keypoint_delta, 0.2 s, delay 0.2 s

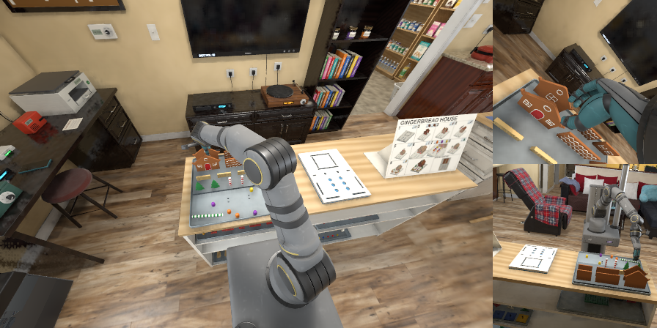R -179 541 548, 0 100 2, -17 -2 99, 29, tips 13 19 105, 20 60 106, 5 60 106. Base. Camera 1554, 0 76 65, 100 0 0

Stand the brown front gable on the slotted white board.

R480518509498501498497500507t500499500i500500500m500500500
